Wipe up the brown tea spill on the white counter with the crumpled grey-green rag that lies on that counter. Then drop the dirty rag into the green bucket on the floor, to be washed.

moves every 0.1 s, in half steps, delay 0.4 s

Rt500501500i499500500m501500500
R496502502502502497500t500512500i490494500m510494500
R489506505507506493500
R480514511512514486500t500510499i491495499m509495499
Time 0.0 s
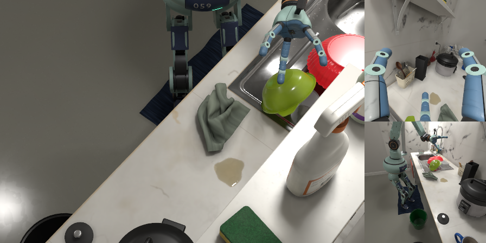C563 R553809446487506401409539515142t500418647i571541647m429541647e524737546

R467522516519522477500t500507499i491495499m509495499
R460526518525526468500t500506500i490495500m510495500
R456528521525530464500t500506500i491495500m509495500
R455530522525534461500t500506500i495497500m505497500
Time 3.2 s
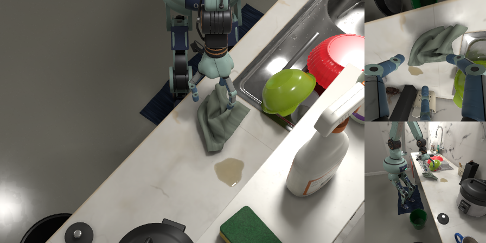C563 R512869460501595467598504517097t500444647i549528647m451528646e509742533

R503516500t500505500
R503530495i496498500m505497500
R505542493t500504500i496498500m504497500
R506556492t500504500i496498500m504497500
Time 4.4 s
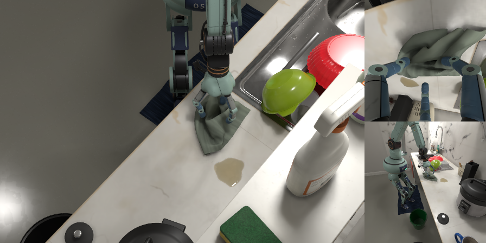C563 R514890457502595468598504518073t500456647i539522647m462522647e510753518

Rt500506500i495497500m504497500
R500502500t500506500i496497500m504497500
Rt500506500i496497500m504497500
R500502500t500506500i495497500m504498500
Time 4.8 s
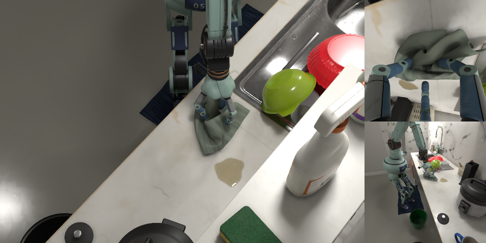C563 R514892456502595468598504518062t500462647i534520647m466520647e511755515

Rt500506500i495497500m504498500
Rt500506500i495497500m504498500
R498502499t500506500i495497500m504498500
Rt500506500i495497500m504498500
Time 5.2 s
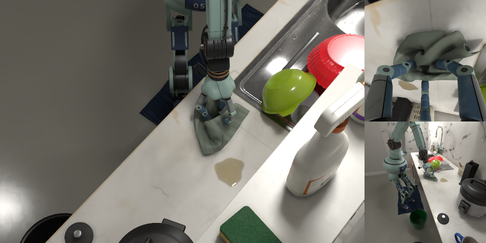C563 R514893456502595468598504518049t500470647i529517647m471517647e511756515

R500502500t500506500i495497500m504498500
Rt500506500i495497500m504498500
R500502500t500506500i495497500m504498500
R500502500t500506500i495497500m504498500
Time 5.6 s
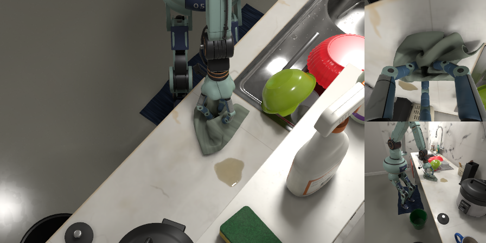C563 R514893456502595468598504518037t500477647i523514647m475514647e511756515

R500502500t500506500i495497500m504497500
Rt500506500i495497500m504497500
R500502500t500506500i495497500m504497500
Rt500506499i494497499m505498500
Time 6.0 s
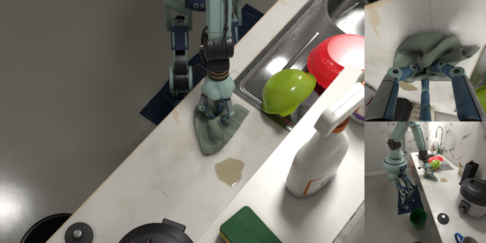C563 R514893456502595468598504518024t500484647i518510647m479512647e511756514

R500502500t500506499i494496499m505498500
R499502502t500506499i494496499m505498500
R499502502t500506499i494496499m505497499
R500502500t500502499i498498499m506496499
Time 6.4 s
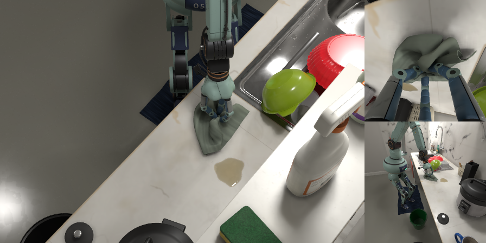C563 R514894456502595468598504518012t500491647i513508647m484509647e511756514

Rm506496499
R500504500i498498498m506496499
Rm506496499
Rm507496499
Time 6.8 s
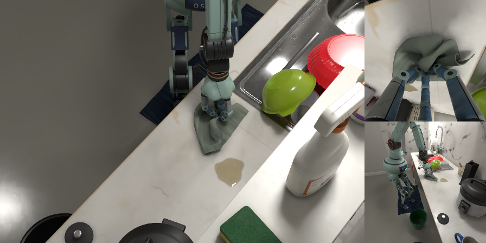C563 R514894457502595468598504518007t500494648i510507649m487508647e511757514

Rt500514492i484490490m517490489
Rt500526483i470482477m530483475
Rt500534474i462477463m538478460
R500502500
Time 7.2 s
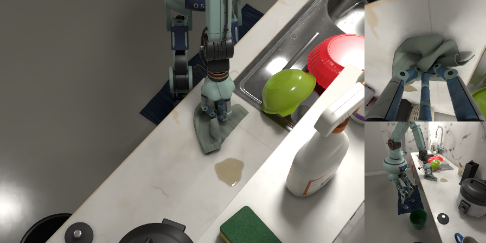C563 R514894457502595468598504518005t500492648i510507648m490506648e511757514

Rm537478462
R500502500i464477464
hold
R500500500
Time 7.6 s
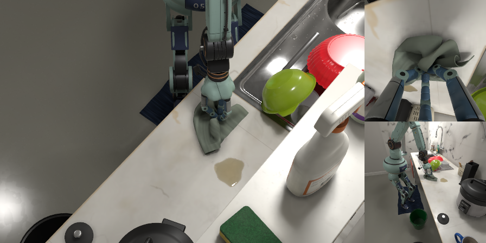C563 R514894456502595468598504518002t500494647i508506646m492505647e511757514

R500490500
R501476498
R502452494
R504434491500498500500
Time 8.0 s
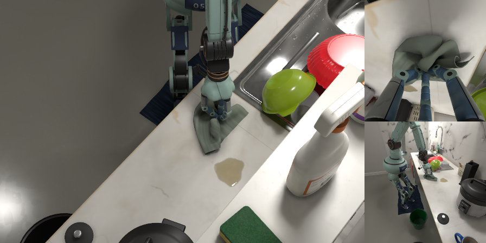C563 R514894457502595468598504518002t500494647i507507646m492506647e511757514

R506426487498498499500
R509428484
R507448483
R505468486500498500500
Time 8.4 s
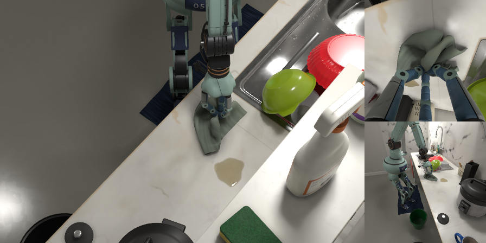C563 R514887456501595468598505518002t500494647i507507646m492506647e511753517

R503486495
R501496498
hold
hold
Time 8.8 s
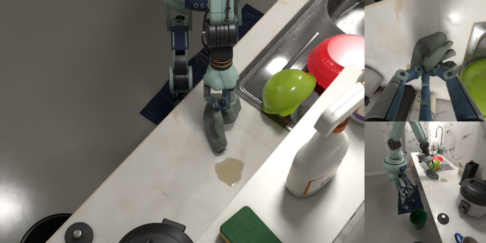C563 R515873453502594467598504519002t500494647i507507646m492506647e510746526

hold
hold
hold
hold
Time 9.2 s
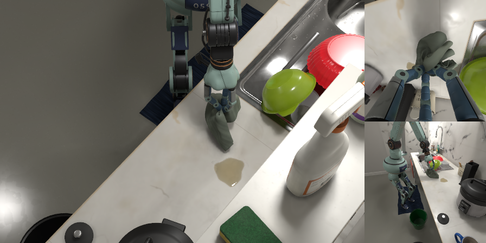C563 R516872452502594467598504519002t500494647i507507646m492506647e510746527

hold
hold
R509500484
R517506465500498500500
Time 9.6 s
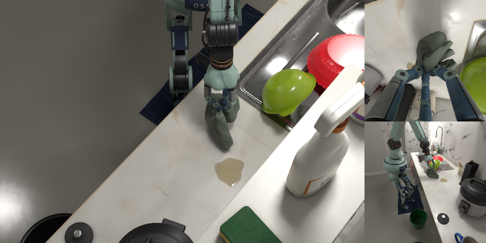C563 R516872452502594467598504519002t500494647i507507646m492506647e510746527

R526524442498496499500
R533542428498494499500
R535562426498494499500
R531574431497496498500
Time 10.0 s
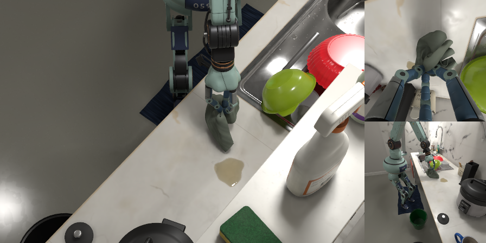C563 R517872450502594467598504520002t500494647i507507646m492506647e511746526

R528572439496496499500
R525560447496496499500
R524540451
R523524450498498499500
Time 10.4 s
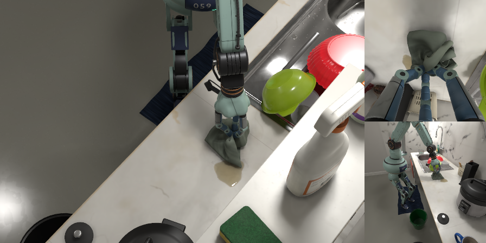C563 R524883435504594467597504523002t500494647i507507646m492506647e514757514

R519514445498498499500
R513514443498498499500
R500514441497500500500
R483512444497504500500
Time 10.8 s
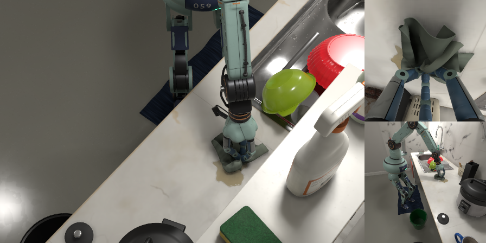C563 R529894422505594465597504525002t500494647i507507646m492506647e517771503

R467514450497506500500
R454514461497508500500
R443512477499508502500
R437512492500510503500
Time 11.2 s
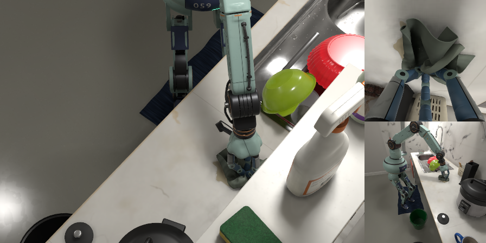C563 R531894411506593464597504526002t500494647i507507646m492506647e518779498

R439512514500510503500
R447512531500508503500
R459512547
R474512558503502502500
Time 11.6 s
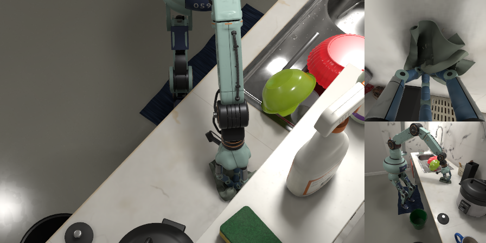C563 R521894403504593463598504520001t500494647i506507646m492506647e514784495

R492510560
R508510562504498501500
R527512556504496501500
R542510544503494500500
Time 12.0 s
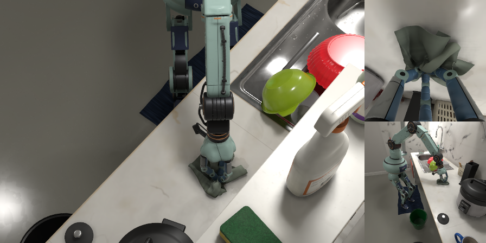C563 R512894410501593462599505516001t500494647i506507646m492506647e510779497

R553510525504490498500
R555510502503490500500
R549510478503492500500
R536510459501494498500
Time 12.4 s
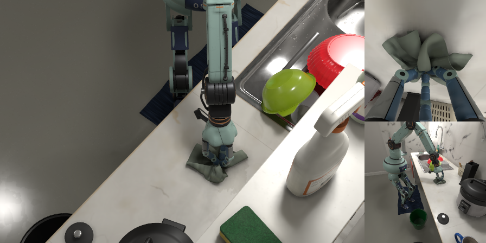C563 R515894422502593463598505517001t500493647i506507646m492506647e510772501

R511510449500498500500
R487510452500504500500
R464508475500506500500
R453500501500508500500
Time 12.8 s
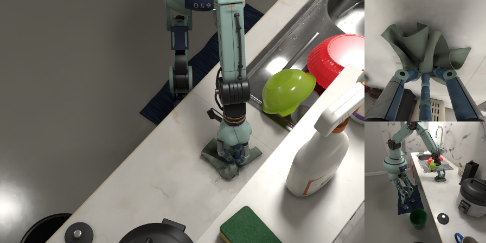C563 R526894420505593464597504523001t500493647i506507646m492506647e515772502

R458474515
R470442518499504502500
R475416522500504503500
R469406530502506501500
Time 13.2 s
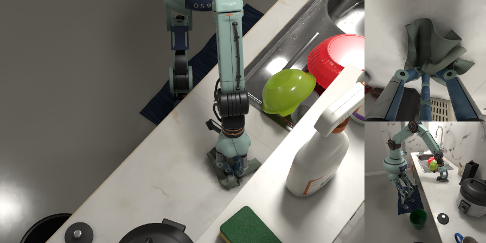C563 R522894413504593464598504521001t500494647i506507646m492506647e514777499

R451414542502508501500
R438432554503510502500
R427450562503514502500
R421464567503516502500
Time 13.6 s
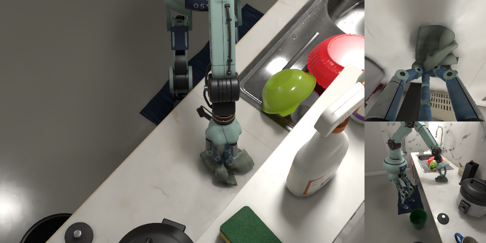C563 R515880417502593463598505518001t500494647i506507646m492506647e511768504

R417470569505516503500
R417472569505516503500
R420474566503518502500
R424476564503518502500
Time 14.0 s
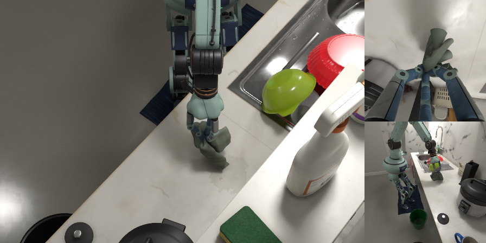C563 R501867429498593464599506509001t500494647i506507646m492506647e506754516

R441482549503514502500
R464488531500508503500
R482496515500504503500
R494500505502502501500
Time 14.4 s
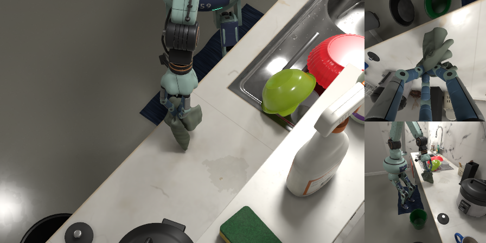C563 R483861444492594467600507496001t500494647i506507646m492506647e501745527

R497500500
hold
hold
hold
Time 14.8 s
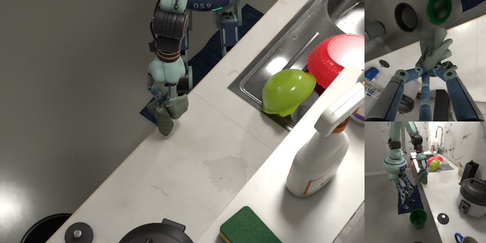C563 R476859450489594468599509491001t500494647i506507646m492506647e499742533

hold
hold
hold
hold
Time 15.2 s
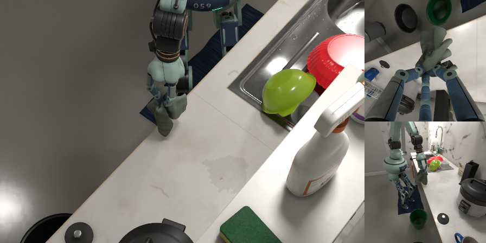C563 R476858450489594468599509491001t500494647i506507646m492506647e499742533

hold
hold
hold
hold
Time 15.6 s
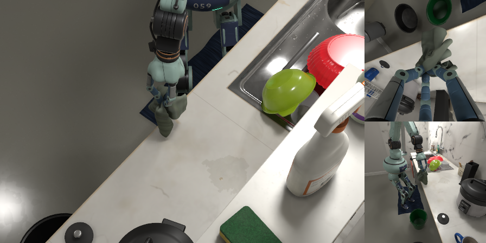C563 R476859450489594468599509491001t500494647i506507646m492506647e499742533

hold
hold
hold
hold
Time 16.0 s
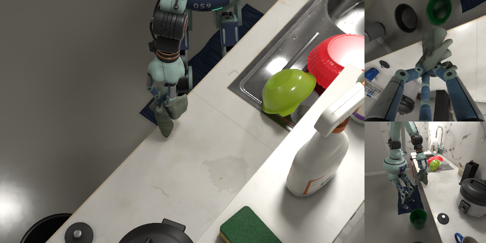C563 R476859450489594468599509491001t500494647i506507646m492506647e499742533

hold
hold
hold
hold
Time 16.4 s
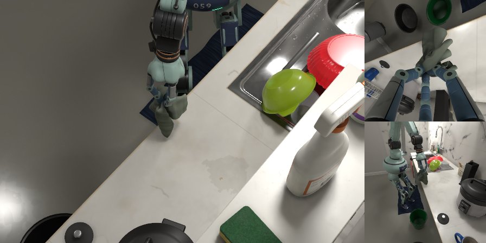C563 R476859450489594468599509491001t500494647i506507646m492506647e499742533

hold
hold
hold
hold
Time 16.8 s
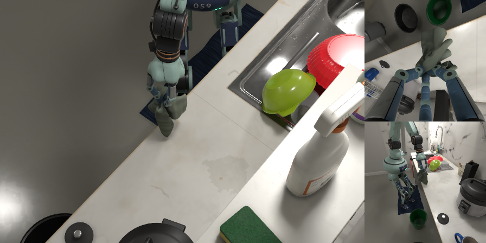C563 R476859450489594468599509491001t500494647i506507646m492506647e499742533

hold
hold
R510508490500498500500
R524518476500496500500
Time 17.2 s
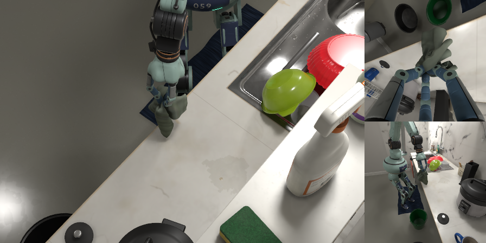C563 R476859450489594468599509491001t500494647i506507646m492506647e499742533

R541532455498490499500
R555544443500486497500
R561554438500486497500
R561560438497486498500
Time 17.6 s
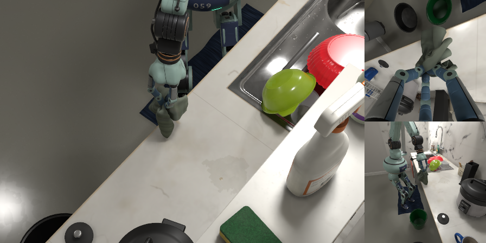C563 R478860449489594468599509492001t500494647i506507646m492506647e500743532

R558568438497488498500
R556574441497490498500
R551578448497490498500
R547578455497490498500
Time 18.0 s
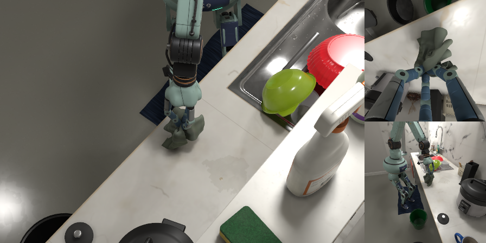C563 R489870436494594467600507501001t500494647i506507646m492506647e501750521

R538562460496492499500
R534544465496494499500
R533526467498494499500
R532516464498494499500
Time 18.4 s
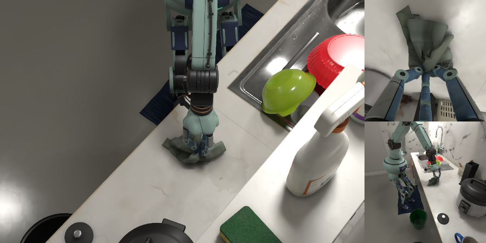C563 R501886424497594465599506509001t500494647i506507646m492506647e505764507

R532512464498496499500
R534512465498496499500
R539512469500494497500
R544512472500492497500
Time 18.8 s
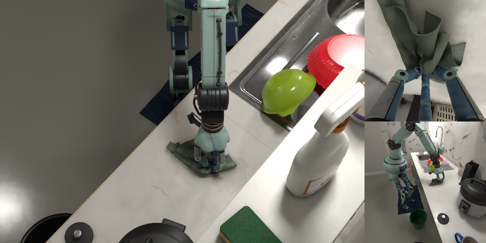C563 R509894416500593464599506514001t500494647i506507646m492506647e508774500

R536512466
R521512463500498500500
R494512474500500500500
R471512489500504500500
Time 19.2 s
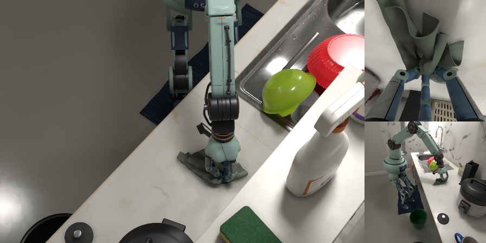C563 R517894408502593463598505518001t500494647i506507646m492506647e511780497

R465512515502506501500
R468510536
R469510547502504501500
R471510548
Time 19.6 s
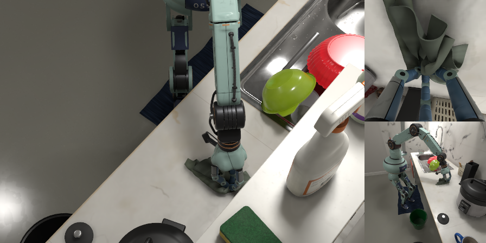C563 R519894402503593462598505519001t500494647i506507646m492506647e513785495

R467508543503504502500
R461502534503506502500
R467482526503506502500
R475456522
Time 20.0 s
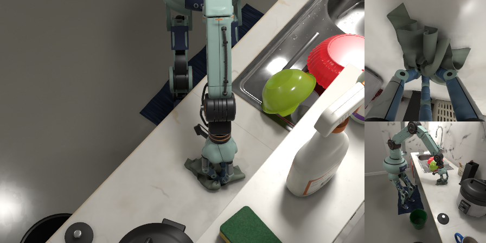C563 R513894409501592462599505516001t500494647i506507646m492506647e510780497

R479426522502504501500
R477410526503504500500
R464408538503506500500
R450424553503510502500
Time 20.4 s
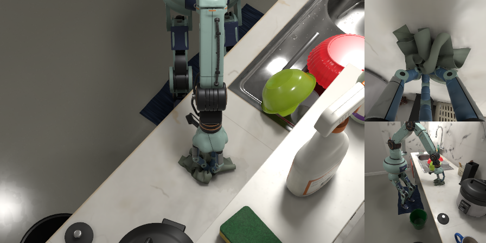C563 R506891416499593463599506512001t500494647i506507646m492506647e507774500

R438442564503512502500
R432458569503514502500
R428466574503516502500
R428470574503516502500
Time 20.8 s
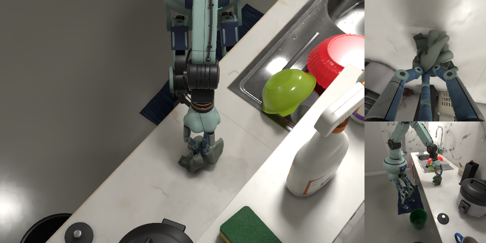C563 R500873423497593464599506508001t500494647i506507646m492506647e505761510

R428470574503516502500
R432474569505516503500
R448482554503514502500
R466488535502510501500
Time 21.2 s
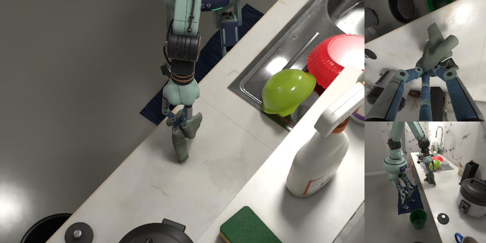C563 R485864439492594466600507498001t500494647i506507646m492506647e501749522

R484494516
hold
R498500499502500501500
hold
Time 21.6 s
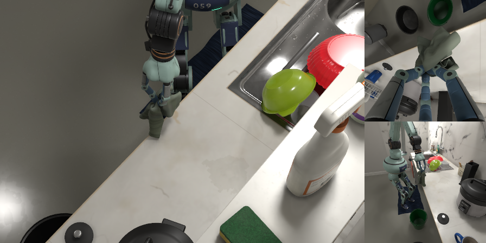C563 R472859452488594468599508487001t500494647i506507646m492506647e498742533

R500500500
hold
hold
hold
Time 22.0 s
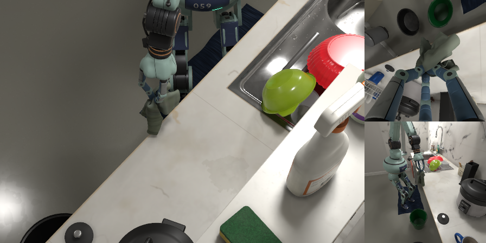C563 R470859453487594469599509486001t500494647i506507646m492506647e498742534

hold
hold
hold
hold
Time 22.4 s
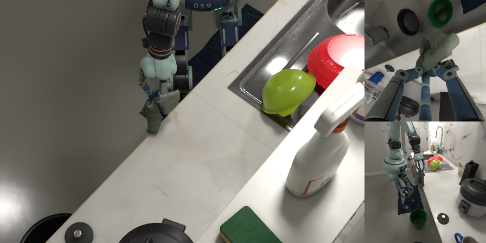C563 R470859453487594469599509486001t500494647i506507646m492506647e498742534

hold
hold
hold
hold
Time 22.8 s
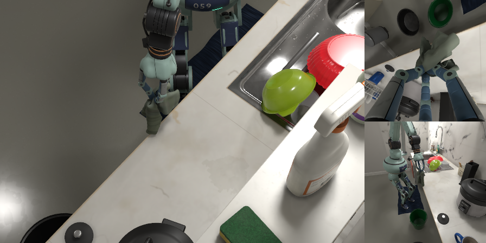C563 R470859453487594469599509486001t500494647i506507646m492506647e498742534

hold
hold
hold
hold
